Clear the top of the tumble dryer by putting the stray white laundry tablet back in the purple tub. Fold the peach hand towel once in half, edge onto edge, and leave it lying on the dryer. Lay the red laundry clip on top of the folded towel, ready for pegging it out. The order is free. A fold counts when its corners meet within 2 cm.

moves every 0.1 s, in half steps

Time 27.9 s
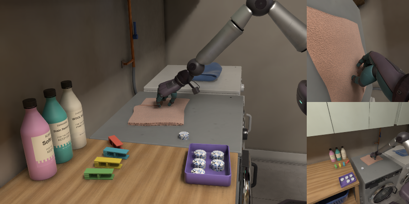C520 R505619573484587547404498471020t515523624i515571625m506543574r490540566l479539560e599510544

R481498539
R479498542
R476498546
R475498548
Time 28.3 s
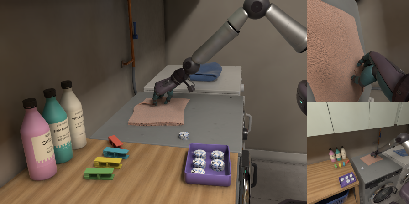C520 R501619581484587547404498471020t515523624i515571625m506543574r490540566l479539560e598513549

R475498548
R478498546
R476498546
R476498546
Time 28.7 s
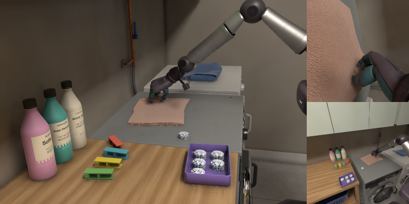C520 R496619589484587547404498471020t515523624i515571625m506543574r490540566l479539560e596517554

R476498546
R477498548
R477496548
R478492546e485532513
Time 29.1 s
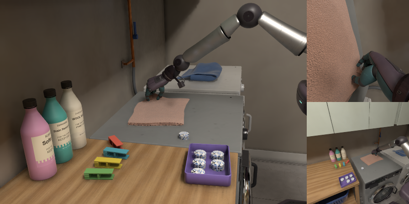C520 R492619597484587547404498472020t515523624i515571625m506543574r490540566l479539560e595522558

R478484544e486528507
R479478540e489524506
R480470535e492518509
R485466532e496512507
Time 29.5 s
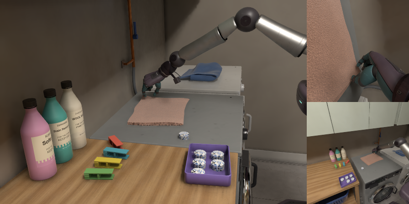C520 R488615604484587547404498471020t515523624i515571625m506543574r490540566l479539560e593526560

R492456519e500498500
R499452504e506484491
R510452482e512466480
R519460467e516460475
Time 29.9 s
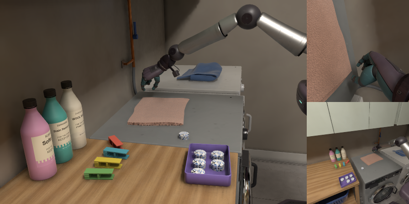C520 R488608604484587547404498471020t515523624i515571625m506543574r490540566l479539560e594524559

R518474471e511470480
R512486484e504486489
Re499498496
hold
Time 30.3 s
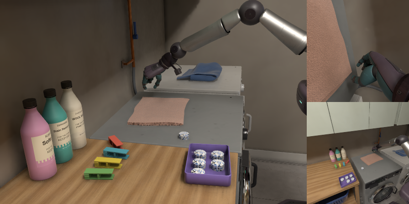C520 R489605601484587547404498471020t515523624i515571625m506543574r490540566l479539560e596519556

hold
R487510514504512499500
R474522525509522498500
R458532534513530497500
R453534537515534497500
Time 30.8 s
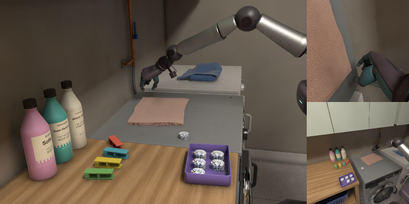C520 R486609605490585552402500482020t515523624i515571625m506543574r490540566l479539560e589527549

R458532532515532499500
R467534521513526499500
R481532514508516500500
R490534508
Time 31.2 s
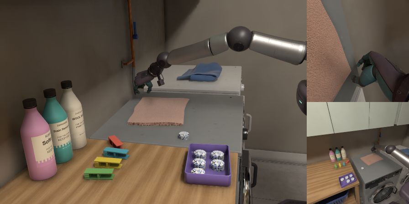C520 R479615610501581558400502498020t515523624i515571625m506543574r490540566l479539560e581544542

R499532506
R502530502
R502518502
R502510500
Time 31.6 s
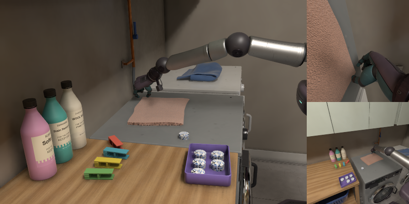C520 R479620610501581559400502499020t515523624i515571625m506543574r490540566l479539560e580549543

hold
hold
hold
R506498501t500505500i500496500
R508498502
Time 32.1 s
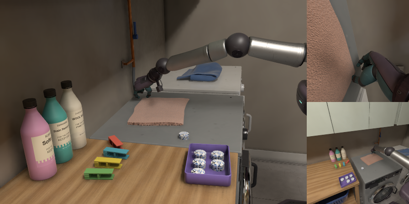C520 R479620610501581559400502499017t515525624i515570625m506543574r490540566l479539560e580549543

R510498502t500505500i500496500
R510498500t500505500i500496500
R510500500t500504500i500496500
R510498500500502498500t500504500i500496500
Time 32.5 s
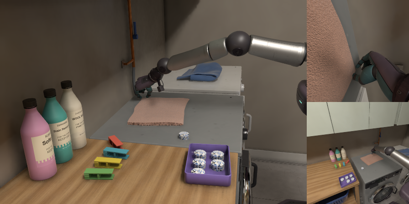C520 R480620611501581559400502499009t515530624i515565625m506544574r490540566l479539560e580547542

R510498502t500504500i500496500
R510498502t500504500i500495500
R510500500t500504500i500495500
R510498500t500504500i501495500
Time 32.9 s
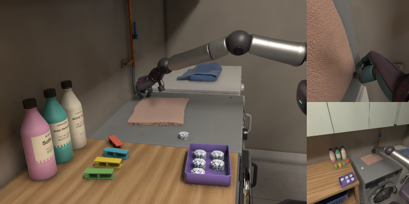C520 R482620611502581559400503500001t515535624i516559625m506544574r490540566l479539560e580547541

R510498500500502498500t500504500i501495500
R510498502t500504500i500495500
Rt500504500i500495500
Rt500505500i500495500
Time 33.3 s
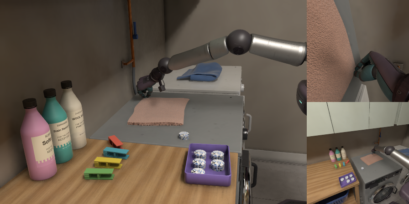C520 R483620611504581559400504501000t515540625i516554626m506544574r490540566l479539560e580546540

Rt500505500i501494499
Rt500506500i501494499
Ri501494498
Rt501507497i501492497
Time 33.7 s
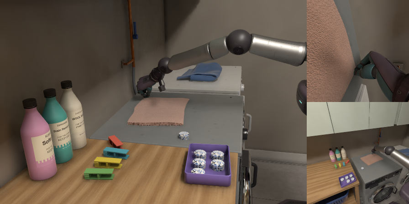C520 R483620611504581559400504501000t514541626i517551625m506544574r490540566l479539560e580546540

Rt503522491i504479490m500500497r500500498l500501498
Rt505537484i507468482r500500497l501500497
Rt506541481i508466479m500500497r500500497l501500497
Rm500500497r500500497l501501497
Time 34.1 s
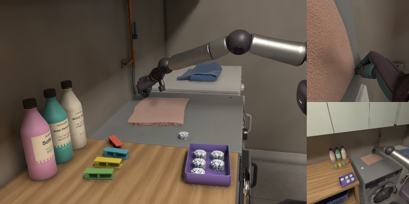C520 R483620611504581559400504501000t509545624i517547624m506544571r490540563l479539556e580546540

Rm500500497r500500497l501500498
Rt512532483i506475483m500500497r500500497l500500498
Rt511530484i505479485m500500497r500500497l500500498
Rt511529485m500500497l500500498
Rm500500497r500501498l500501498
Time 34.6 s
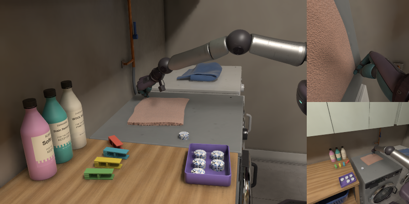C520 R483620611504581559400504501000t508553622i519538620m506547569r491540559l479540553e580546540

Rm500500497
Rr499501498l500501499
Rr499501499l500501499
Rl500501499
Rr500502499
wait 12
R502492500
R502484500
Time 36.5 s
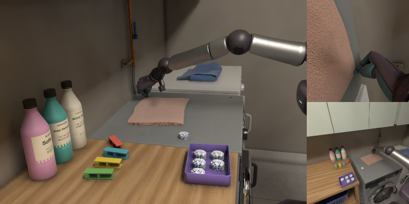C520 R483620611504581559400504501000t507553622i519537620m506548568r490543556l478542551e580546540

R502476500
R504472499
R504478501
hold
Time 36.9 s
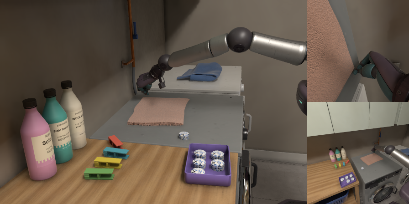C520 R483616611504581559400504501000t507553622i519537620m506548568r490543556l478542551e581543540

R502496500t507490503i498514506m500497500r500499503l501499503
Rt507489502m500495502r500498506l501498505
Rm500496503r500498507l501498506
Ri499509503m500498503l500499504
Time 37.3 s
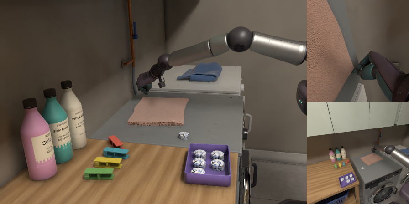C520 R483616611504581559400504501000t508548621i518543623m506544570r490541562l479540556e581543540

Rt506493503i500509503m500500503r500499503l500500503
Rt506495503r500500502
hold
Rt505494502i500509503m500500501r500500501
hold
Rr500500501
Rt504495502i500508503l500500501
Ri501508503
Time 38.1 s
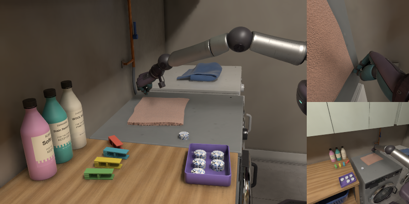C520 R483616611504581559400504501000t508547622i519544623m506544574r490540566l479540559e581543540

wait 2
Rt503496501r500500499l500500499
Rt503497501
Ri501504502m500500499
Rt503499501i501502501r500500499l501500499
R504498501498500500500t503499500m501500497r500500498l501500498
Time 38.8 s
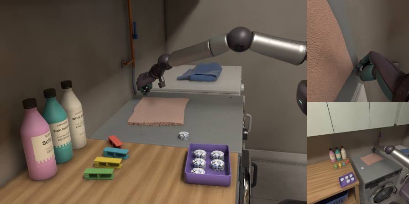C520 R483616611504581559400504501000t509546622i521547625m506544573r490540565l478540559e581543540

R512494501494506501500t503496501i501504502m500500498
R527488500483518502500t502485502i499514503m500500501r499500500l500499500
R542482497476526505500t501474502i498525502m500500503r500500502l500500502
R548478496472532508500t501476501i497525501l500500502
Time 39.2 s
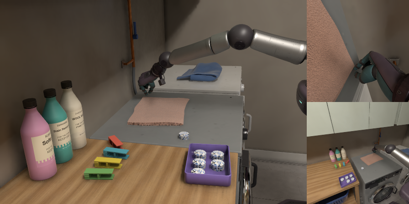C520 R486615610507585552400503509004t511533623i520559628m506544573r490540564l479539558e582540540

R550480496470532508500t502485500r500500502
R550484496470532508500i498507498
R549488498470532508500t502499500i498502499
R552494497470532508500i498500499
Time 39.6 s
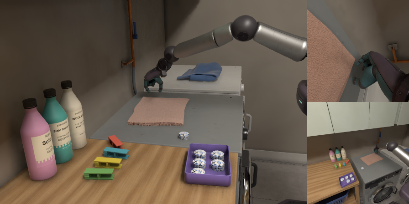C520 R495612609511593534404501527027t513518623i517575626m506544574r490540566l479539559e585532539

R552498497470532506500
R551504499470532506500
R551508499470532506500t501500501
R551514499470532508500
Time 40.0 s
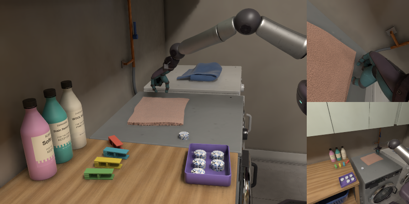C520 R503613607512598514411504545026t514518624i516575626m506544574r490540566l479539559e588526540

R549514498472532508500t501501501i499499500
R547514498472530506500t501501500
R537510498478522506500
R525506499
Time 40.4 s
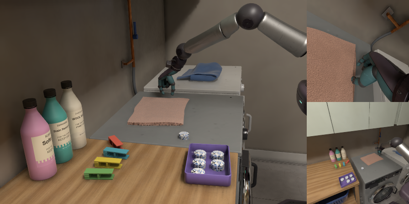C520 R511616606508600496420509559025t515519624i515574626m506544574r490540566l479539559e590522542

R510502500496504501500
hold
hold
R502500498
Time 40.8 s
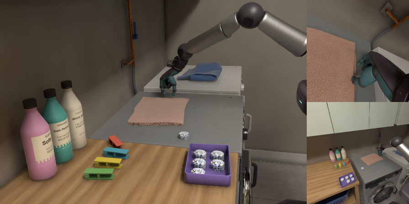C520 R512616606508600494421510561025t515519624i515574626m506544574r490540566l479539559e591521543

R504508499
R505516497
R504522499
R504520501
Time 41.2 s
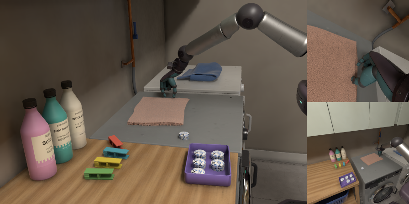C520 R512619606508600494421510561025t515519624i515574626m506544574r490540566l479539559e590522543

R504516501
hold
R502504500
hold
hold
